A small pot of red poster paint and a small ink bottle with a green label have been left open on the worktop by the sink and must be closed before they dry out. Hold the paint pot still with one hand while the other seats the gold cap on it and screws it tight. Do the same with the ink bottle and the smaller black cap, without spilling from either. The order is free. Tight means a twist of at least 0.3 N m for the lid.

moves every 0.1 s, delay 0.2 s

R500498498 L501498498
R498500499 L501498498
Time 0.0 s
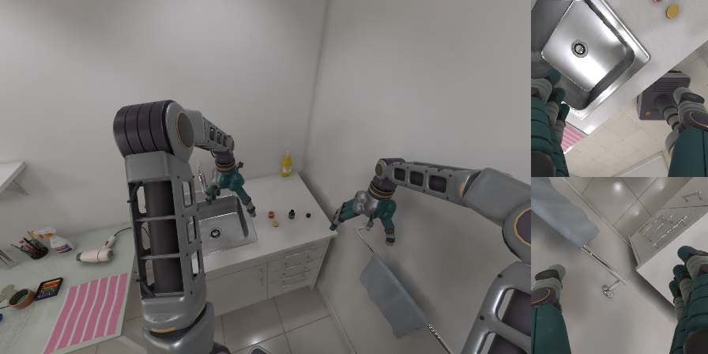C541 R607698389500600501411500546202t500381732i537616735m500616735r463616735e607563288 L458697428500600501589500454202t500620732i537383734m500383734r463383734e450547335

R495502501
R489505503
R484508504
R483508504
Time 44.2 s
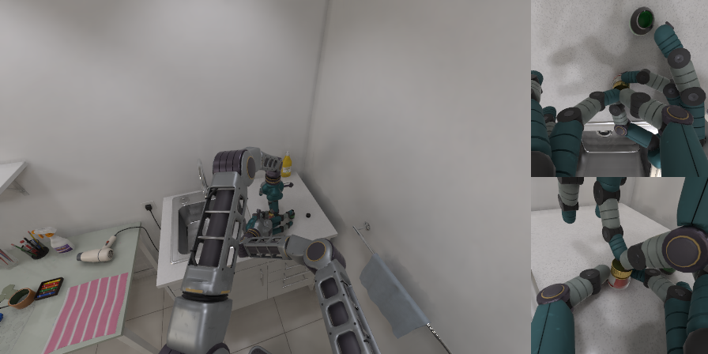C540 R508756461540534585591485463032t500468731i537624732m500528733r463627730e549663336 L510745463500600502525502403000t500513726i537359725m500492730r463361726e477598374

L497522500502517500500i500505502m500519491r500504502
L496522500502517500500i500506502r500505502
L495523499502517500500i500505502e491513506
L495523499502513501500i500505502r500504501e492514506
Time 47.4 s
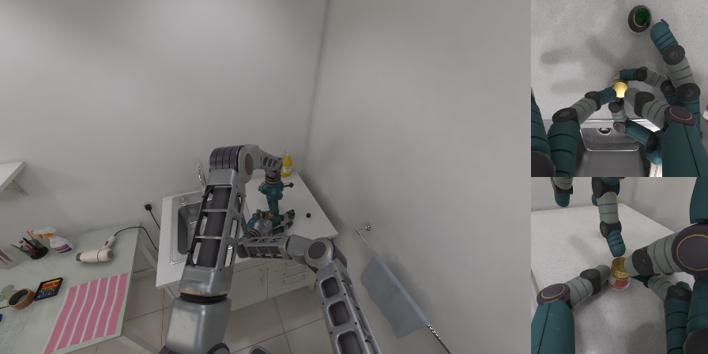C541 R508756459540534585592485463031t500469730i537624732m500528733r463627731e550662335 L510743460500600504525504403009t500522730i537341711m500485732r463339708e476593371

L500504499t500503502i500494494
L500507499i500494495m500494503
L500508500t500498499i500496497m500504499r500495496
L500511500t500489496i500501500m500516494r500499499
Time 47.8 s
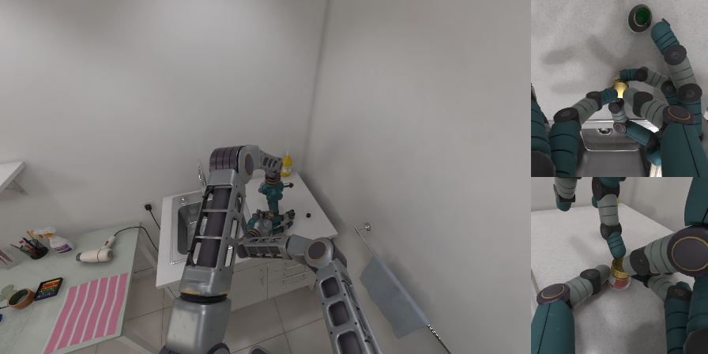C541 R508756459540534585592485463031t500469730i537624732m500528733r463627731e550662335 L509744461500600504525504403010t500522731i537341712m500483733r463343713e476594371

L499515500t500480491i500508507m500528487r500503503
L498516501t500478490i500511509m500530485r500509507
L497514503t500482493i500509506m500522489r500510507
L497513503502499501500i500508506r500509507
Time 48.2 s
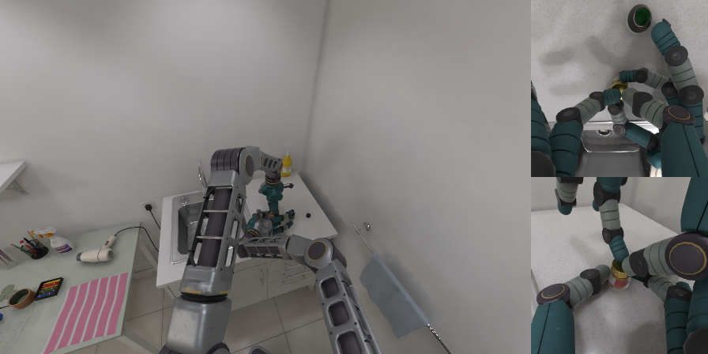C540 R508756460540534585592485463031t500469730i537624732m500528733r463627731e549662336 L510745461500600503525503403000t500517728i537345715m500494729r463344714e476596373

Li500506504r500510506
Lr500510506
L497510502r500507504
L497503501i500503502r500508504
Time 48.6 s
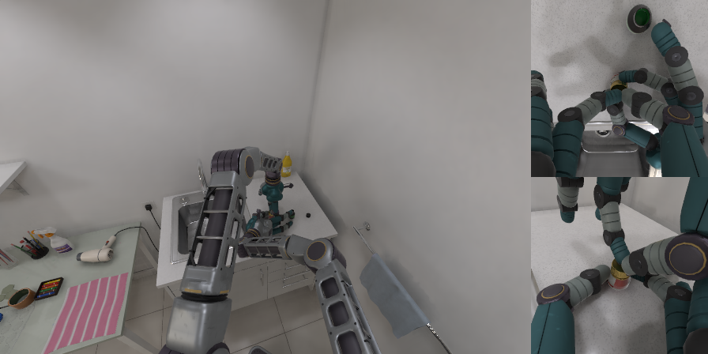C540 R508756461540534585592485463031t500469730i537624732m500528733r463627731e549662336 L510746462500600502525502403000t500517728i537357724m500495728r463354721e476597374

L498497500t500485495i500501500m500517491r500503502
L498492499t500497499i500491494m500502499r500490493
L499490499t500510502i500486490m500483504r500479486
Lt500515503i500485489m500477505r500474481
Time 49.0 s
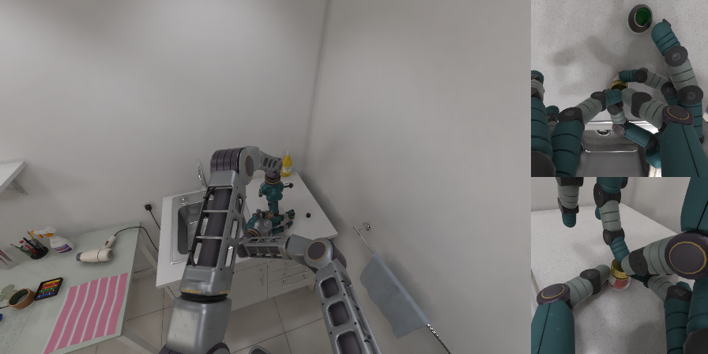C540 R508756460540534585592485463031t500469730i537624732m500528733r463627730e549662335 L509745461500600502525502403000t500517728i537359725m500495729r463365728e476595372

Lm500479505r500481485
Li500494495r500489491
Li500494494
Lt500499500i500492493m500502500r500499499
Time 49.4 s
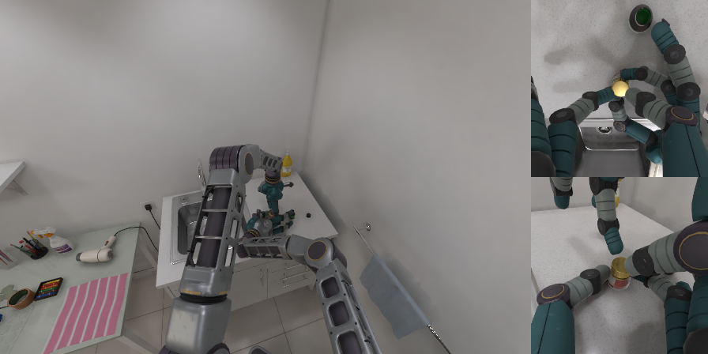C541 R508756460540534585592485463031t500469730i537624732m500528733r463627731e549662335 L509743461499600504525504403024t500528731i537345715m500475733r463340710e476593371

L501500499t500492498i500496496m500513496r500506505
Lt500495500i500493493m500505500r500501500
Li500496496m500503501r500498499
Lt500497500i500498499m500503500r500499499
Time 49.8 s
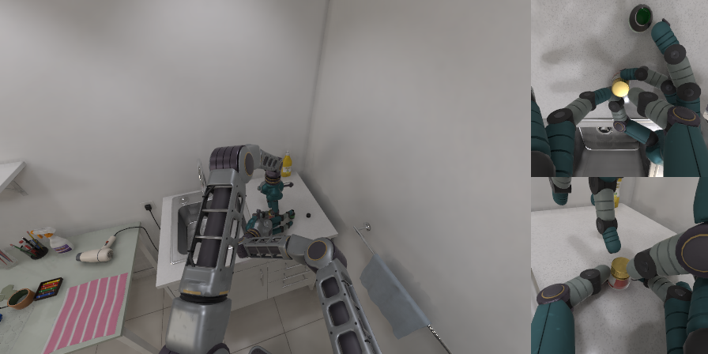C541 R508756459540534585592485463031t500469730i537624732m500528733r463627731e550662335 L509743461499600504525504403027t500529731i537340710m500474734r463337708e476593371

Lt500489496i500507506m500517494r500506505
L501500499t500499500i500500501m500503499r500500501
L501504499t500502501i500498498m500495502r500497498
L500508499
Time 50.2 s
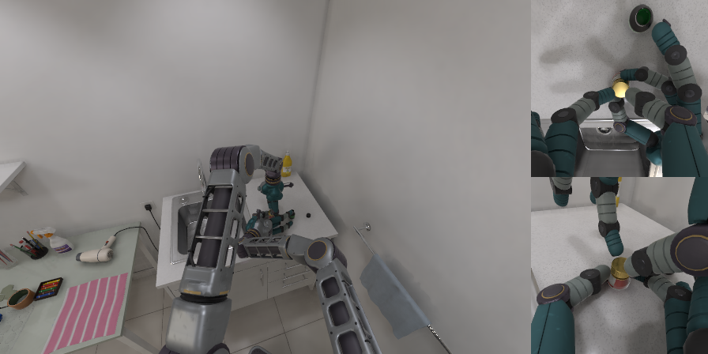C541 R508756459540534585592485463031t500469730i537624732m500528733r463627731e550661335 L509743461499600504525504403013t500524731i537338709m500483732r463338709e476593371

L500508500
L499511500t500501501m500497502
L499515500t500496499i500506505m500503500r500504504
L499517500t500491497i500510508m500511497r500509508
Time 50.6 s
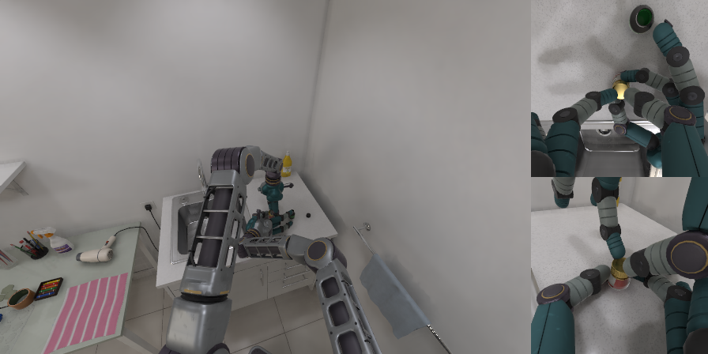C540 R508756460540534585592485463031t500469730i537624732m500528733r463627731e549662335 L510745462499600504525504403010t500523730i537336707m500485731r463335706e477595372

Lt500486495i500510508m500517494r500512510
Lt500485495i500510508m500517493r500511509
Lt500489497i500510507m500509496r500511509
Lt500492499i500511507m500503499r500510507
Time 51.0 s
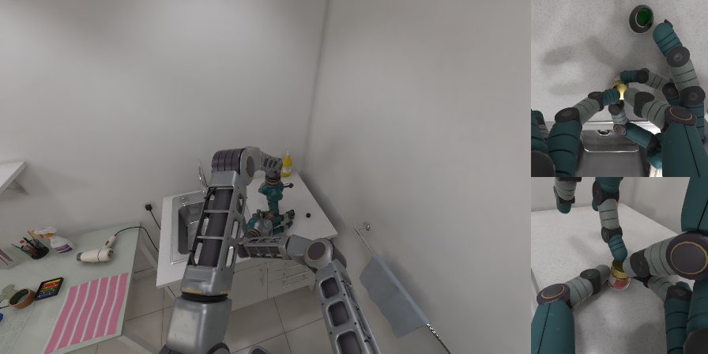C540 R508756461540534585592485463031t500469730i537624732m500528733r463627731e549662336 L510746462500600503525503403000t500521729i537344713m500493728r463343713e477596373

L497515504t500487496i500511507m500511495
L497517504t500483495i500511507m500517492
L496520504t500482494i500511506r500498499
L496522505i500511506r500496497
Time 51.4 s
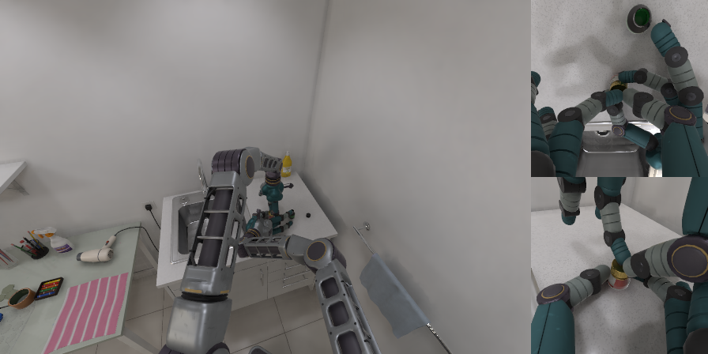C540 R508756461540534585592485463031t500469730i537624732m500528733r463627731e549662336 L510746462500600502525502403000t500519728i537357722m500496727r463359725e476597374

L496524505503504501500i500511506
L495524505503511501500t500483495i500509505
L494523505504515501500m500515493
L493523504504516501500m500516492r500494496
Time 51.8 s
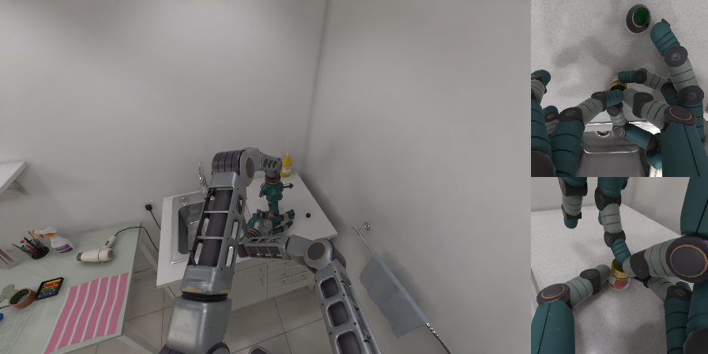C540 R508756462540534585592485463031t500469730i537624732m500528733r463627731e549663337 L510746462501600501523501403000t500519727i537370729m500497727r463363727e476598375

L491524503503516501500
L490524503503517501500
L489524502504513502500
L489524502504506502500
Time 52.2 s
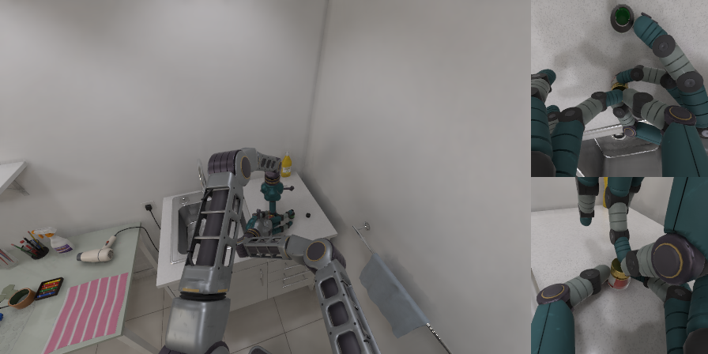C540 R508756462540534585592485463031t500468731i537624732m500527733r463627731e549662337 L510746463502600501499501400000t500518727i537375732m500496727r463364728e473599376

hold
L489524503
hold
L491519502
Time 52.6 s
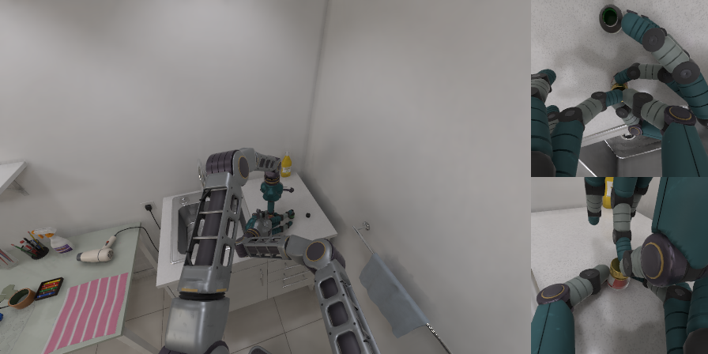C540 R508756462540534585592485463031t500468731i537624732m500527733r463627731e548663337 L510746463502600501488501401000t500518727i537375732m500496727r463364728e471600376

L493510501
L495501499m500516492
L498493498t500485495m500516492
Rt500512496m500484494r500498501 L500490497t500489496i500497498m500512494r500495497
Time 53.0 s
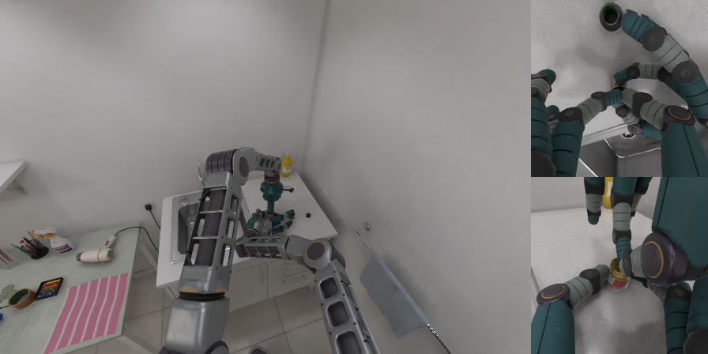C540 R508756461540534585592485463030t500468731i537624732m500526733r463627730e548662335 L510745462502600501488501401000t500518728i537375732m500495728r463364728e472598374

Rt500499500m500499500r500501500 L502491497t500504500i500481490m500494501r500482487
R501501496m500501500r500501500 Lt500520502i500468481m500473505r500474481
Rt500498500m500501500r500501500 Lt500523503i500472482m500466506r500479484
R501501498t500498500m500501500 Lt500522503i500480485r500485488
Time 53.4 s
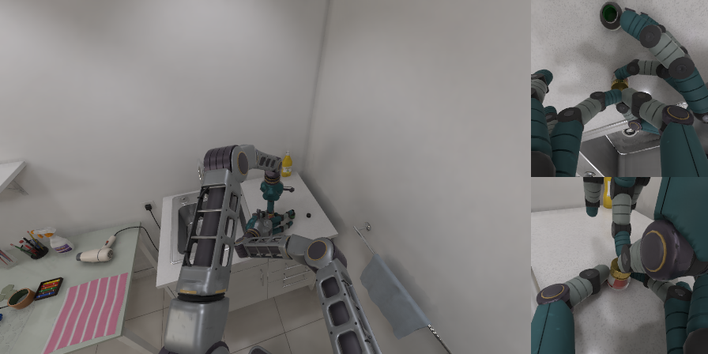C541 R508756460540534585592485463033t500467731i537624732m500528733r463627731e550662335 L510743461501600504488504401000t500518729i537365727m500492729r463356723e472594371

Rt500497500m500501500r500500499 Li500488490
Rt500490500i500517492m500510500r500509495 Lr500495496
R502500498t500483500i500522488m500519500r500528483
Rt500486500i500527483m500516501r500527484
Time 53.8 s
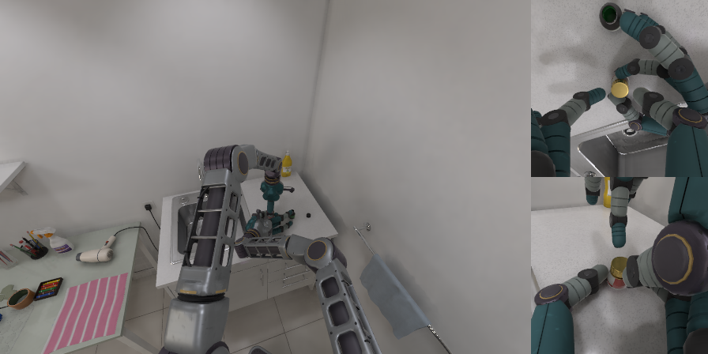C541 R508756459540534585592484463038t500464731i537624732m500530733r463627731e549661334 L510743460501600504487504401052t500541732i537338709m500461734r463339710e472593371

Rt500493500i500520486m500509501r500533475
Rt500497501i500518487r500516487 L501498498
Ri500512491r500509493
Ri500507494
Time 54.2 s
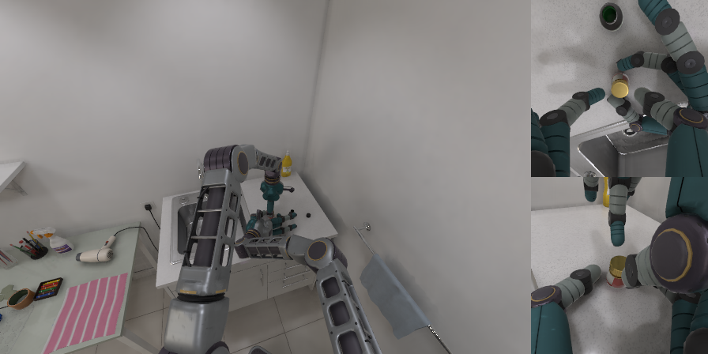C541 R508757459540534585592485463068t500450731i537654715m500547734r463660710e550662334 L509743460501600504487504401054t500543732i537336707m500460734r463336707e472593371

hold
Ri500502498
Ri500504496
Rt500501500
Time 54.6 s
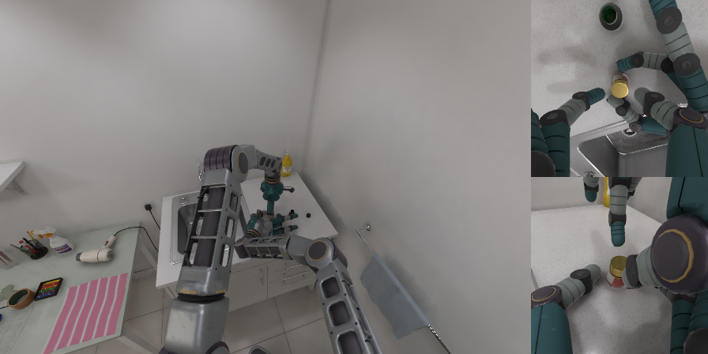C541 R508757459540534585592486463069t500450732i537661710m500547734r463665706e550662334 L510743460501600504488504401054t500543732i537336707m500460734r463336707e472593371

R500497497 L501496499
R499495495i500505495 L501492499
R498492490i500505495 L505487499500499500500
R496488484 L511484498500497500500
R493486478 L520484498500494500500t500499500m500501500
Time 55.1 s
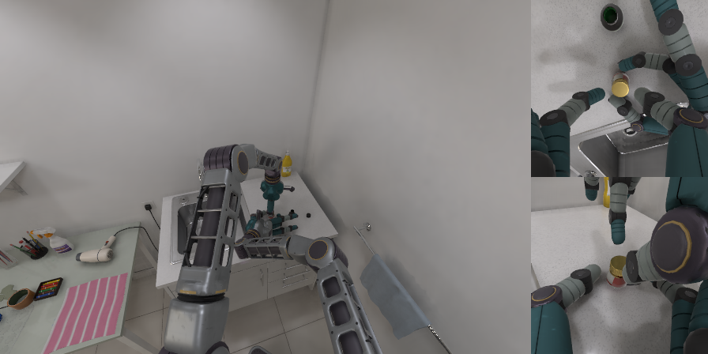C541 R508756458540534585592485463068t500450732i537661710m500547734r463664706e550661334 L510741460501600504488504401054t500543732i537336707m500460734r463336707e472593370

R489484473 L531487499500490500500t500494499i500504503m500509498r500504503
R486484468t500498500m500502500 L541492500500486501500t500498500i500500499m500502500r500499500
R485485465 L550496499501484501500t500494499i500501501m500507499r500501501
R488486465 L554498499501484500500t500500501i500497498m500498501r500498498
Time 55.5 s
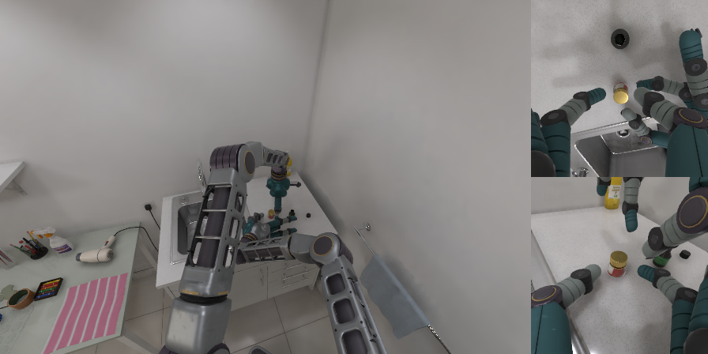C541 R504750448539535586592486464068t500450732i537661710m500547734r463664707e553656335 L520736461501600503500503400048t500540732i537338709m500464734r463338708e477591370

R495486466500500499500 L555498499501483500500
R507486472500498500500 L554499499501483500500r500499499
R521486479500497500500e529488499 L554500499501483500500t500501500
R534486486501495500500 L550503500502485500500
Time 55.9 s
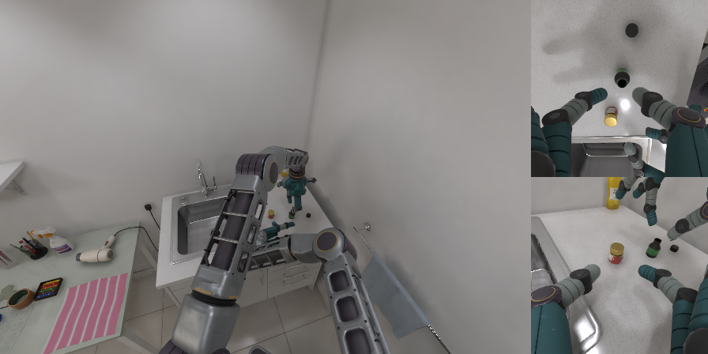C541 R500744433537535586593486466071t500449732i537661710m500549734r463664707e555650336 L544735461499600503528503404047t500539732i537335706m500464734r463337707e495598369

R544486492501494500500 L544507499502487499500
R550486495500493500500 L534510499502490499500
R550486496500493500500 L523511500501493499500
R547489499500494500500 L513511499501496499500
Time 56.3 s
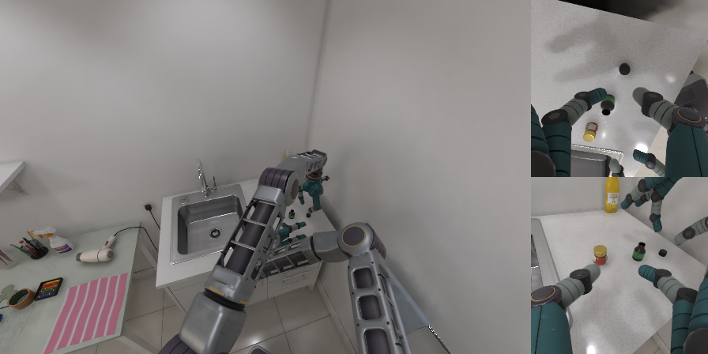C541 R515739428528534590596487475071t500449732i537661710m500549734r463664707e572641334 L563738462498600503549504413048t500540732i537336707m500464734r463336706e510611368

R540494503500495500500 L505509499
R531499506500496500500 L501505499
R521503508500498500500
R511505508500499500500
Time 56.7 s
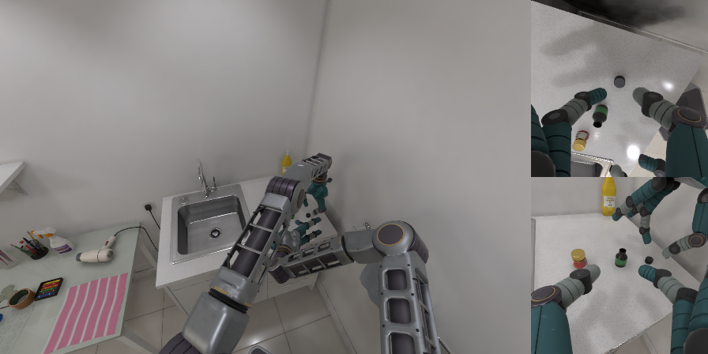C541 R533736429519535592598487485072t500449732i537661710m500549734r463664707e593630328 L568743462497600503554504416048t500540732i537336707m500463734r463336706e515621368

R505504506
R502502503
L500498498
hold
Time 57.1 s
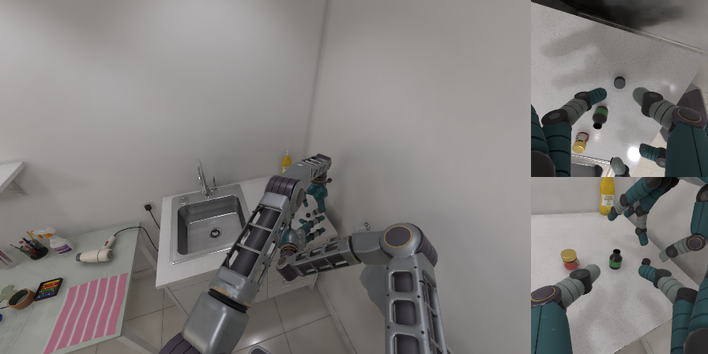C541 R537739433517534592598487487072t500449732i537661710m500549734r463664707e598630326 L568743462498600503554504416048t500540732i537336707m500463734r463336706e515620368

hold
R501498499
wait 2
L499498497
hold
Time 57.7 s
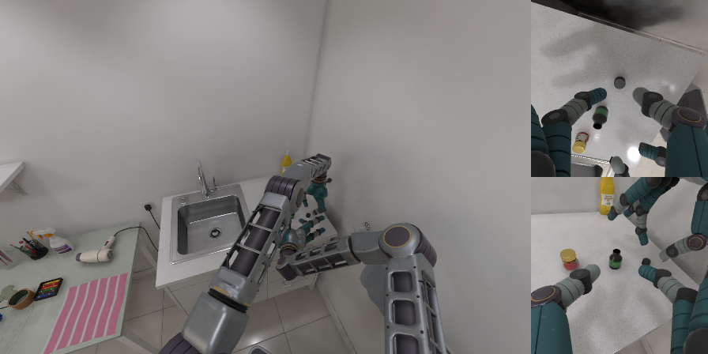C541 R537739433517535592598487486072t500449732i537661710m500549734r463664707e597631326 L568743462498600503554504416048t500540732i537336707m500463734r463336706e515620368

hold
L500497498
R500498499
L500499498t500499500m500501500
L500503498
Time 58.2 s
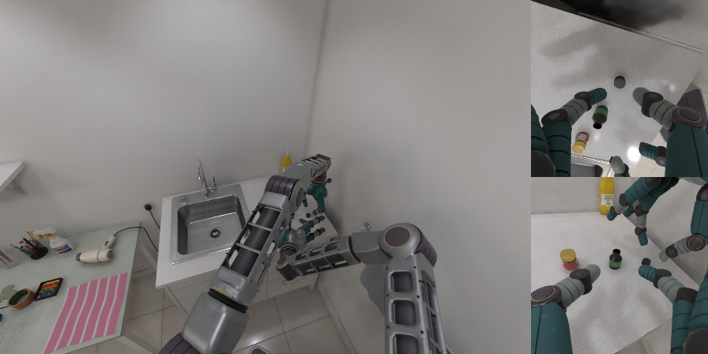C541 R538739433517535592598487486072t500449732i537661710m500549734r463664707e598631326 L568743462498600503554504416048t500540732i537336707m500463734r463336706e515619368

R500498498 L499509498
L499517498
L498522498
L498520499
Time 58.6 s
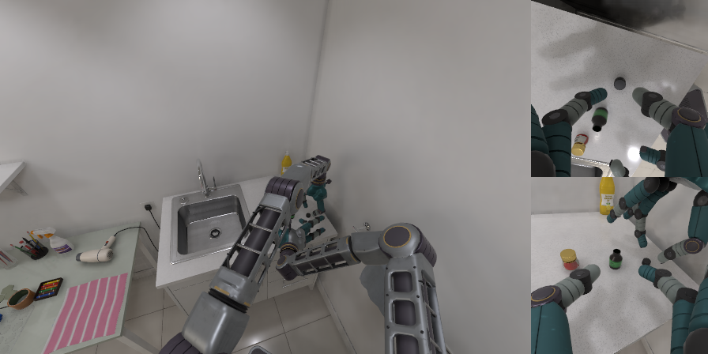C541 R537739433517535592598487486072t500449732i537661710m500549734r463664707e597631326 L568746462498600503554504416046t500539732i537336707m500464734r463336706e515621368

L498514498
L499507498
L500503498
L500501497
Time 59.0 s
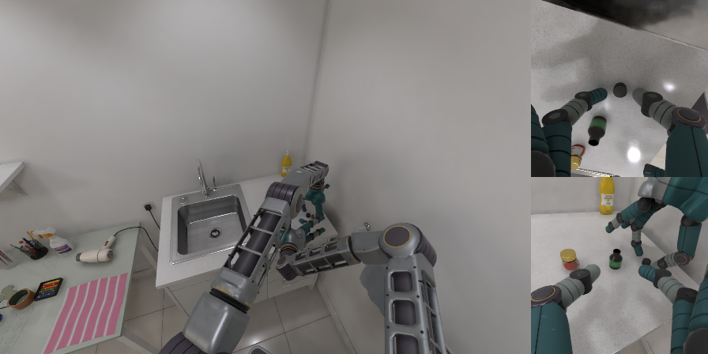C541 R537739433517535592598487486072t500449732i537661710m500549734r463664707e597631326 L567755462498600503554504416046t500539732i537336707m500464734r463336706e515628369

hold
hold
Lt500497500m500502500
Lt500491500m500508500
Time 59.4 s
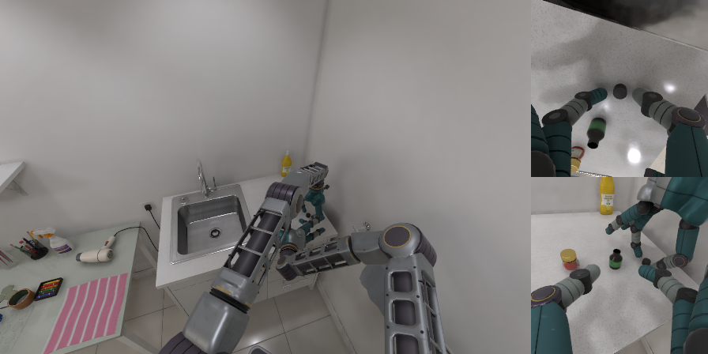C541 R537739433517535592598487486072t500449732i537661710m500549734r463664707e597631326 L567756462498600503554504416046t500539732i537336707m500464734r463336706e515628369

L500498498t500488500m500511500
Lt500488500m500512500
Lt500497499i500501500m500503499r500501501
Lt500495498i500504504m500507498r500507506
Lt500493497i500510508m500510496r500510508
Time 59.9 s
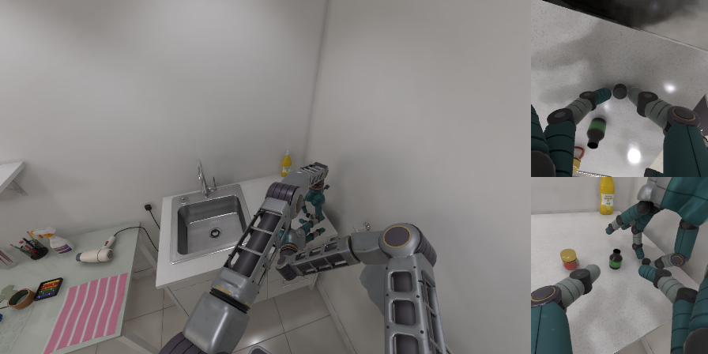C541 R537739433517535592598487486072t500449732i537661710m500549734r463664707e597631326 L567756462498600503554504416030t500531732i537336707m500472734r463336706e515628369

Lt500493498i500510508r500510508
Li500510508r500510508
Li500510507r500510507
Li500511507r500511507
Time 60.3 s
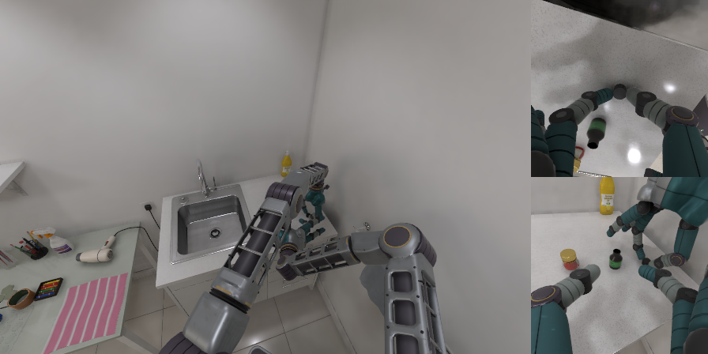C541 R537739433517535592598487486072t500449732i537661710m500549734r463664707e597631326 L567756462498600503554504416022t500527731i537344714m500476734r463345714e515628369

Li500511507r500511507
Li500511507r500511507
Li500511506r500511506
L500495498i500511506r500511506
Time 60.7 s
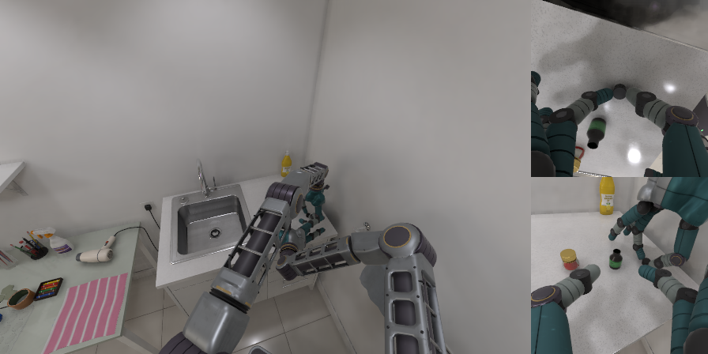C541 R537739433517535592598487486072t500449732i537661710m500549734r463664707e597631326 L567756462498600503554504416022t500527731i537357722m500476734r463357722e515628369

L500491497i500510505r500511506
L500489497i500509504r500509504
L500487498
L499480498
